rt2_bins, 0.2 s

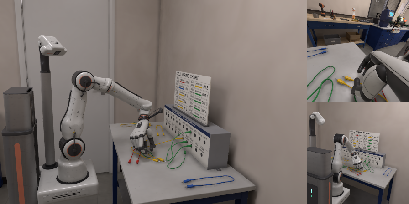R 468 -108 43, 26 -34 -90, -79 -61 0, 9, tips 24 45 154, 25 89 157, 9 62 105, -14 57 94, -30 55 85. Base. Camera 37 -1193 573, 37 91 -20, 93 -37 4

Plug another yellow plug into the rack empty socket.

0 135 120 120 128 128 129 239 128 128 128 128 128 128 128 128 128 128 128 128 128 128 128 128 128 128
